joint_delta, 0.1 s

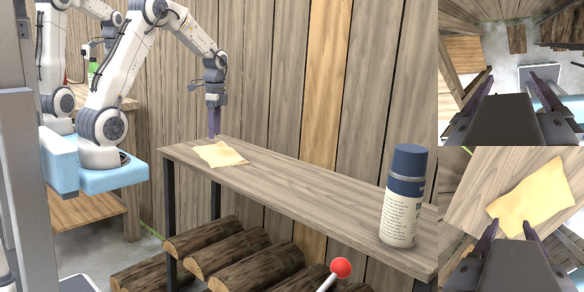R joints -8 24 103 0 53 65, 697 -131 62, 0 0 -100, -84 -54 1, 54. L joints 28 1 109 0 70 -28, 570 339 184, 0 0 -100, 0 -100 0, 80. Torso joints 537. Camera -115 -1121 421, 61 73 -30, 77 -64 1

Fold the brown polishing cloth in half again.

R517488508499504361499
